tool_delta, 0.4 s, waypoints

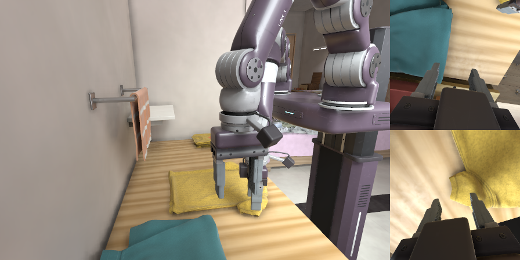R 170 375 558, 0 100 1, 11 -1 99, 58. L 77 220 368, 1 100 0, 99 -1 15, 60. Base. Camera 1212, -1 26 96, 100 3 0

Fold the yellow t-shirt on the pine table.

R502499542501499500500 L500500500 B500500500
